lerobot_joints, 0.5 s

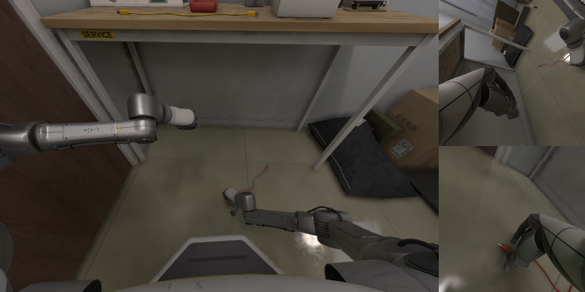R joints 24 27 -80 71 -10 -26 67, 492 -79 18, -1 1 -100, 83 56 0, 9, tips 17 33 122, 18 69 124, 6 47 80, -11 44 71. L joints 65 61 -74 124 45 -40 -1, 635 101 503, 54 3 -84, -10 99 -3, 0, tips 19 -45 122, 20 -56 123, 7 -49 68, -11 -46 60. Torso joints 243. Base. Head -3 48. Camera 132 -4 940, 67 -4 -75, -5 -100 0
{"right_j1.pos": 23.6, "right_j2.pos": 27.0, "right_j3.pos": -80.3, "right_j4.pos": 71.2, "right_j5.pos": -9.8, "right_j6.pos": -26.0, "right_j7.pos": 67.4, "right_grip.pos": 8, "right_thumb_x.pos": 16.8, "right_thumb_y.pos": 32.9, "right_thumb_z.pos": 122.0, "right_index_x.pos": 18.3, "right_index_y.pos": 69.1, "right_index_z.pos": 123.7, "right_middle_x.pos": 6.3, "right_middle_y.pos": 46.7, "right_middle_z.pos": 80.3, "right_ring_x.pos": -11.0, "right_ring_y.pos": 43.7, "right_ring_z.pos": 71.0, "left_j1.pos": 65.0, "left_j2.pos": 61.5, "left_j3.pos": -74.3, "left_j4.pos": 123.9, "left_j5.pos": 45.5, "left_j6.pos": -39.5, "left_j7.pos": -1.3, "left_grip.pos": 0, "left_thumb_x.pos": 18.8, "left_thumb_y.pos": -45.5, "left_thumb_z.pos": 122.0, "left_index_x.pos": 20.4, "left_index_y.pos": -55.7, "left_index_z.pos": 123.4, "left_middle_x.pos": 7.3, "left_middle_y.pos": -48.9, "left_middle_z.pos": 67.9, "left_ring_x.pos": -10.8, "left_ring_y.pos": -46.4, "left_ring_z.pos": 60.0, "t1.pos": 242.9, "forward.pos": 0.0, "left.pos": 0.0, "turn_left.pos": 0.0, "pan.pos": -3.0, "tilt.pos": 48.0}

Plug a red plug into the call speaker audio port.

{"right_j1.pos": 23.4, "right_j2.pos": 26.2, "right_j3.pos": -80.0, "right_j4.pos": 68.2, "right_j5.pos": -9.7, "right_j6.pos": -22.8, "right_j7.pos": 67.0, "right_grip.pos": 8, "right_thumb_x.pos": 16.9, "right_thumb_y.pos": 33.1, "right_thumb_z.pos": 122.2, "right_index_x.pos": 18.2, "right_index_y.pos": 68.7, "right_index_z.pos": 123.6, "right_middle_x.pos": 6.2, "right_middle_y.pos": 46.9, "right_middle_z.pos": 80.6, "right_ring_x.pos": -11.0, "right_ring_y.pos": 43.5, "right_ring_z.pos": 70.2, "left_j1.pos": 65.0, "left_j2.pos": 61.5, "left_j3.pos": -74.3, "left_j4.pos": 123.9, "left_j5.pos": 45.5, "left_j6.pos": -39.5, "left_j7.pos": -1.3, "left_grip.pos": 0, "left_thumb_x.pos": 19.9, "left_thumb_y.pos": -57.8, "left_thumb_z.pos": 116.6, "left_index_x.pos": 21.9, "left_index_y.pos": -45.0, "left_index_z.pos": 117.3, "left_middle_x.pos": 7.3, "left_middle_y.pos": -49.0, "left_middle_z.pos": 67.9, "left_ring_x.pos": -10.8, "left_ring_y.pos": -45.6, "left_ring_z.pos": 60.6, "t1.pos": 242.9, "forward.pos": -0.2, "left.pos": 0.0, "turn_left.pos": 0.0, "pan.pos": -3.0, "tilt.pos": 48.0}
